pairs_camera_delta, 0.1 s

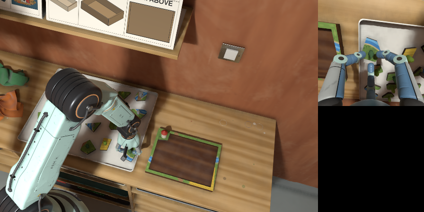R -124 182 1226, -5 52 85, -77 -56 30, 30, tips 0 -23 146, 20 11 146, -20 11 146. Base. Camera 1200, 4 -52 -85

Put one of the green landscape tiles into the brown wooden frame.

position x=-1 y=+8 z=+12 rotation rx=+0.1 ry=+0.1 rz=+0.0 grip=-1 thumb thumb_x=+0 thumb_y=+0 thumb_z=+0 index index_x=+0 index_y=+0 index_z=+0 middle middle_x=+0 middle_y=+0 middle_z=+0 | base forward=+0 left=+0 turn_left=+0.0
